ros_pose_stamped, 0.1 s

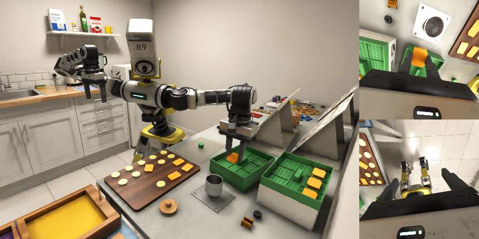R 281 -111 261, 0 0 -100, 0 -100 0, 110. L 228 559 143, 0 -1 -100, -16 -99 1, 33. Base. Camera 809 716 486, -78 -51 -35, -55 83 0
right_pose: {position: {x: 0.2807, y: -0.1111, z: 0.2613}, orientation: {x: -1.000, y: 0.000, z: 0.000, w: 0.001}}
right_gripper: {position: 0.1100}
left_pose: {position: {x: 0.2282, y: 0.5588, z: 0.1433}, orientation: {x: 0.997, y: -0.079, z: 0.000, w: 0.004}}
left_gripper: {position: 0.0333}
base: {forward: 0.0000, left: 0.0000, turn_left: 0.000}

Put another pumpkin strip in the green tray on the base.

right_pose: {position: {x: 0.2809, y: -0.1110, z: 0.2612}, orientation: {x: -1.000, y: 0.000, z: 0.000, w: 0.000}}
left_pose: {position: {x: 0.2211, y: 0.6071, z: 0.1443}, orientation: {x: 0.996, y: -0.087, z: 0.000, w: 0.001}}
left_gripper: {position: 0.0298}
